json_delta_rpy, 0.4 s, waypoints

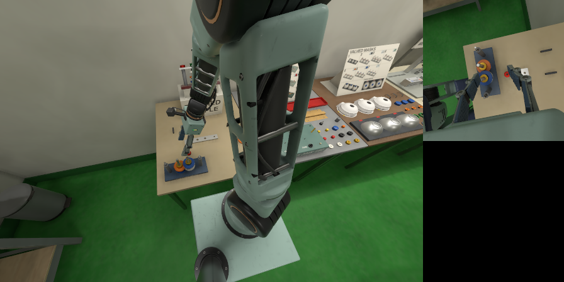R 350 165 166, -3 38 -92, 100 6 -1, 76. Base. Camera -12 119 704, 54 -13 -83, -23 -97 0

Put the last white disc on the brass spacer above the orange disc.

{"arm": {"position": {"x": 90.5, "y": 13.3, "z": 16.6}, "rotation": {"roll": -9.8, "pitch": -0.4, "yaw": 13.3}}}
